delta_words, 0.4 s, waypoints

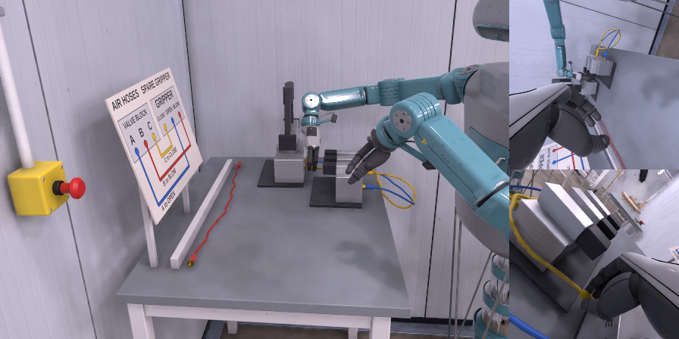R 172 582 1515, -5 100 1, -13 0 -99, 10, tips 16 35 124, 21 59 126, 4 59 125. L 196 387 940, -60 79 15, -24 0 -97, 26, tips 15 -26 124, 21 -68 125, 4 -67 125. Base. Camera 1520, -2 36 93, 100 5 0

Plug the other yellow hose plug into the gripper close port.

R left 6 tipleft 1 close 10t500519493i499488496m501493497 L left 1 away 1 tipright 1 open 1t500501501i500500500m500500500 B500499500
